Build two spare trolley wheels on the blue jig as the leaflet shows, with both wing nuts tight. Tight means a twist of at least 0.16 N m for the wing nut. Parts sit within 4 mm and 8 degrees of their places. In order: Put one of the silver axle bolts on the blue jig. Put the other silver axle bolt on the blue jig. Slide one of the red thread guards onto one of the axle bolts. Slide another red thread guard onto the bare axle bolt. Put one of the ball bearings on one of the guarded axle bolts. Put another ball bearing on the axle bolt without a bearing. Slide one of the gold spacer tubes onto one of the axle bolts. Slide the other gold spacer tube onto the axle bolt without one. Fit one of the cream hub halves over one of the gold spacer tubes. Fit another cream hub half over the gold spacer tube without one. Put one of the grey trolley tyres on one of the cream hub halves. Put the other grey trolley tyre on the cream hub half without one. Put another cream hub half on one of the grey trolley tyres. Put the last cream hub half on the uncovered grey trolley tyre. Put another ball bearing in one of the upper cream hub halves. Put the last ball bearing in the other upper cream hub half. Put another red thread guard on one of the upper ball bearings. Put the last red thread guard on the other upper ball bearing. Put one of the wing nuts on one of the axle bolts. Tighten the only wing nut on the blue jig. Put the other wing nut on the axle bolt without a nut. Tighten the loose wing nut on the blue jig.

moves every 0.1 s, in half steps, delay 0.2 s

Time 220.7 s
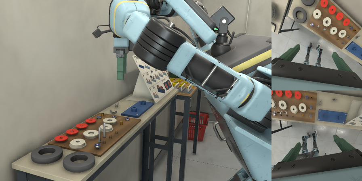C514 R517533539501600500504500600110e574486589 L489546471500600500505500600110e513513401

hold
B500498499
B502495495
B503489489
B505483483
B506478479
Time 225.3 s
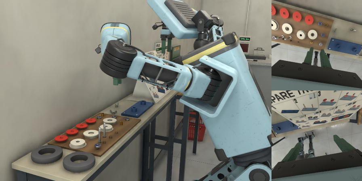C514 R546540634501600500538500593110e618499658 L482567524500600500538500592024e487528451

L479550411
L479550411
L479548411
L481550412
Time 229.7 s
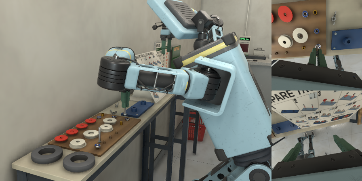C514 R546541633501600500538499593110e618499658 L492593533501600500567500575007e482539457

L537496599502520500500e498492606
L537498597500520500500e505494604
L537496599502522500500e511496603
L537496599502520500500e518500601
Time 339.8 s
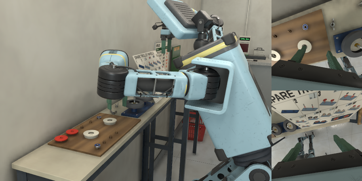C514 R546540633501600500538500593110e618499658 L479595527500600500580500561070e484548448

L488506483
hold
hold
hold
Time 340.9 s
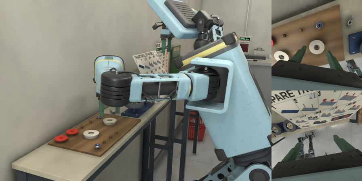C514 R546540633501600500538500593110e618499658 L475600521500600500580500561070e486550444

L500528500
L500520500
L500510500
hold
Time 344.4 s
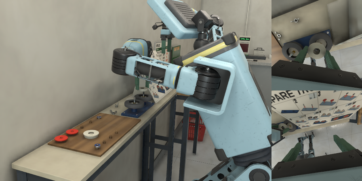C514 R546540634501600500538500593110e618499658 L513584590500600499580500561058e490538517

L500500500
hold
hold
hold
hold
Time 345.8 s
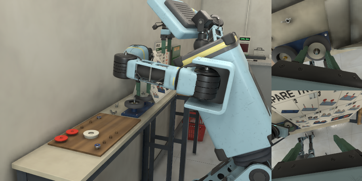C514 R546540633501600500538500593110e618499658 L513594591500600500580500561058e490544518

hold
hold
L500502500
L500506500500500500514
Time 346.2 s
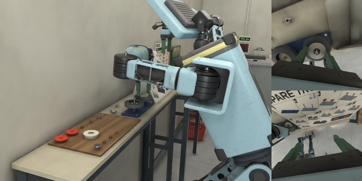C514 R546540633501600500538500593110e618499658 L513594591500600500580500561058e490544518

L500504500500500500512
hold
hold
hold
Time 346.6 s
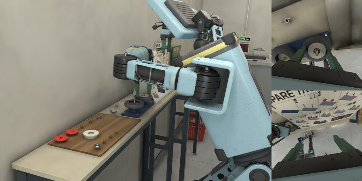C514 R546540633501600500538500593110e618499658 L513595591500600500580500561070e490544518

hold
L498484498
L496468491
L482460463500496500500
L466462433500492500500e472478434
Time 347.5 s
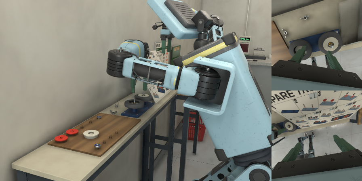C514 R546540633501600500538500593110e618499658 L504586574500600501575500566070e483539500

L451502401500488500500
L452504403500488500500
L450510403498490500500
L450514403498490500500e507512397
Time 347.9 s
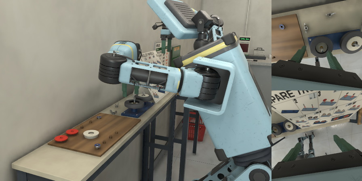C514 R546540633501600500538500593110e618499658 L494586553500600501569500572070e480541477

L450516403498488500500e515506399
L452516403500488500500
L452518403500488500500
L452518403498488500500
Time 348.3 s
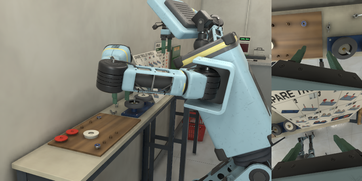C514 R546540634501600500538500593110e618498658 L483589532500600501563499578070e482544455

L450518403498488500500
L452518403500490502500
L451518401500488502500
L452518403500488500500
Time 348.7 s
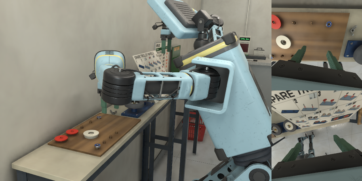C514 R546540634501600500538500593110e618499658 L473593511500600501556500583070e490548436

L451518407498488500500e542506440
L454516412498490500500e537502453
L466512431500492502500e531502464
L478508454500494502500
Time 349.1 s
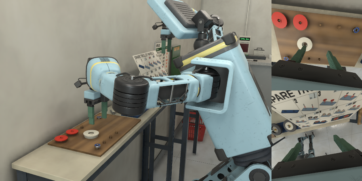C514 R546540633501600500538500593110e618499658 L463597491500600500549500587070e499550423

L489504477
hold
hold
hold
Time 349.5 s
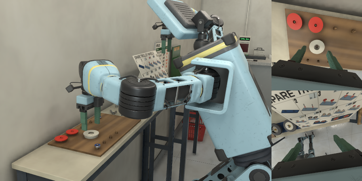C514 R546540633501600500538500593110e618499658 L460598485500600500546500589070e502550420

hold
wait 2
L500506500
L500516502
L500526502
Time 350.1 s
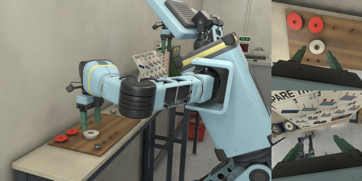C514 R546540634501600500538500593110e618499658 L460598485499600500546500589070e502550420

L500532500
L500528500
L500520500
L502510500
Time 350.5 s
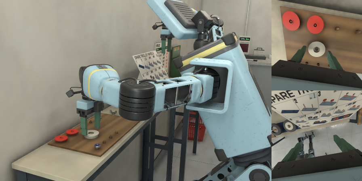C514 R546540633501600500538500593110e618499658 L460604485499600500546500589070e502552420

hold
L500500500
L500500500500500500460
L500500500500500500460
L500500500500500500460
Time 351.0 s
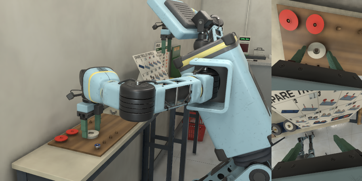C514 R546540633501600500538500593110e618499658 L460606485499600500546500589070e502552420

L500500500500500500490
L500500500500500500490
L500500500500500500490
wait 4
L502486502
L504472509500502500500
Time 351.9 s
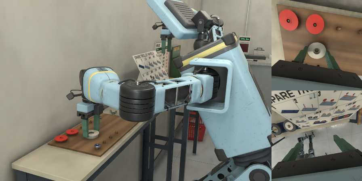C514 R546540633501600500538500593110e618499658 L460606485499600500546500589059e502553420

L517468533500506500500
L532470559500510500500
L540474577500512498500
L544476586500514498500e462482549
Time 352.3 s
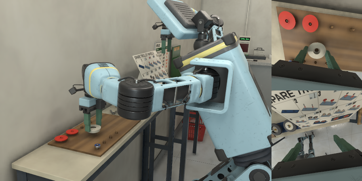C514 R546540633501600500538500593110e618499658 L462600490499600500549500587059e501551421

L546478588500514500500
L548480589500514500500
L550482587500516500500
L548478589500516500500
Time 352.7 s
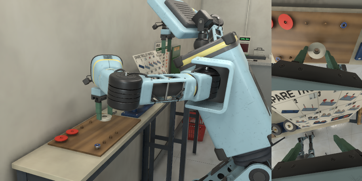C514 R546540634501600500538499593110e618498658 L473595510500600500558500581059e491548435

L548478589500514498500
L548480587500514498500e471478584
L546480586502514500500
L548480589502514500500
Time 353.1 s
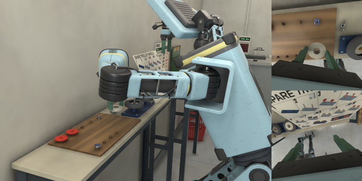C514 R546540634501600500538499593110e618499658 L484590529500600499567500574059e483545452

L546480586500514500500
L546480586500514500500
L546482584500514500500
L543488580500514500500e501486584
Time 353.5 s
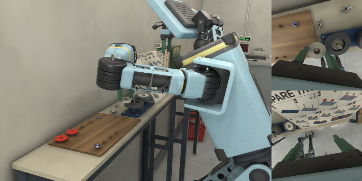C514 R546540633501600500538499593110e618499658 L494586547500600499575501567059e480542472

L532492559502510500500e506486565
L520496537502506498500e504492536
L508498518
L503500505
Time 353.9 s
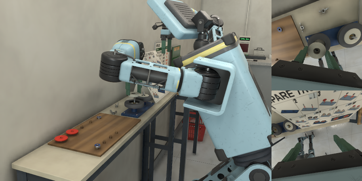C514 R546540634501600500538500593110e618499658 L500584560499600500579501561059e480539485

hold
hold
L500500500
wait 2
L500508500
L500516500500500502500
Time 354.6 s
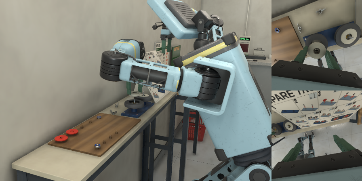C514 R546540633501600500538500593110e618499658 L501584561500600500580500561059e481539487

L500526500
L500532500
L500532500
L500524500
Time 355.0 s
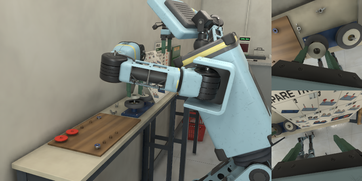C514 R546540634501600500538500593110e618499658 L501588561499600500580500561059e480540487

L500516500
L500514500
hold
hold
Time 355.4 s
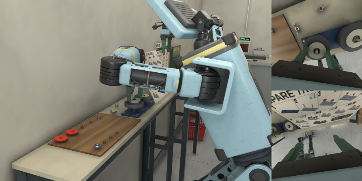C514 R546540633501600500538500593110e618499658 L501593561499600500580500561059e480544487

hold
hold
L500500500
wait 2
L500504500
L500506500500500500514
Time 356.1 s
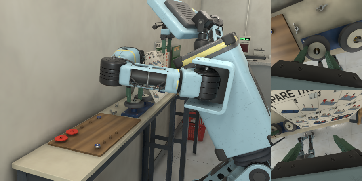C514 R546540633501600500538500593110e618499658 L501594561499600500580500561059e480544487

L500504500500500500511
L500502500
hold
hold
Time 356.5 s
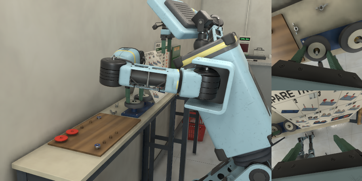C514 R546540633501600500538500593110e618499658 L501595561499600500580500561070e480545487

hold
L500482500
L498462500
L493438496
L484428488500500500462
L457460472500498500500
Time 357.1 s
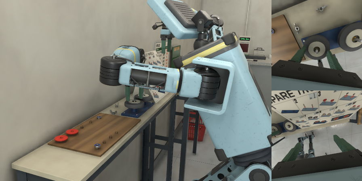C514 R546540633501600500538500593110e618499658 L501591561499600500580501561070e480543487

L430504455500496500500
L418534446498494500500e496518438
L416542446500494500500
L416546446500494500500
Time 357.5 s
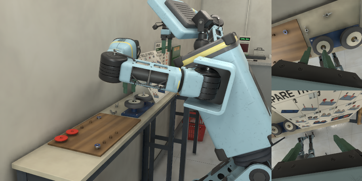C514 R546540634501600500538500593110e618499658 L490584554499600500578500562032e480541477

L414548444500494500500
L418544446500496500500
L423542450500496502500
L441532460500496502500
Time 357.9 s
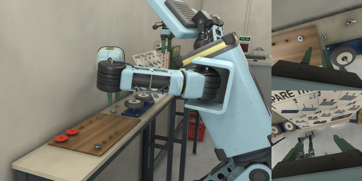C514 R546540634501600500538500593110e618499658 L474592544500600500576500565032e480546467

L461520475
L480510487
hold
L500500500
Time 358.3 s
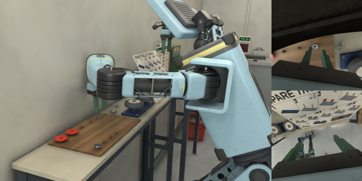C514 R546540633501600500538500593110e618499658 L461599536500600500574500567032e481550461

hold
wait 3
L500506500
L500514500
L500526500
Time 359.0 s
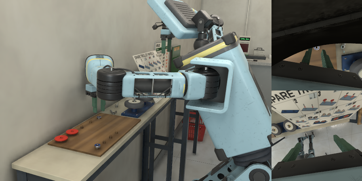C514 R546540633501600500538500593110e618499658 L461600535499600500574500567032e481550460

L500532500500498500500
L502530500
L500520500
L500510500
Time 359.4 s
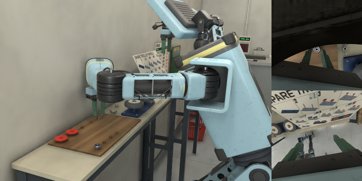C514 R546540633501600500538500593110e618499658 L461605535500600500574500568032e481553460

hold
hold
L500500500500500500468
hold
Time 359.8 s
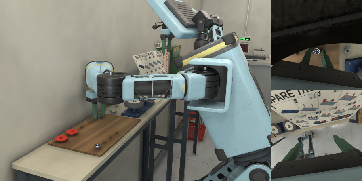C514 R546540633501600500538500593110e618499658 L461607535499600500574500568032e481554460

hold
hold
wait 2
L502486502
L508470508
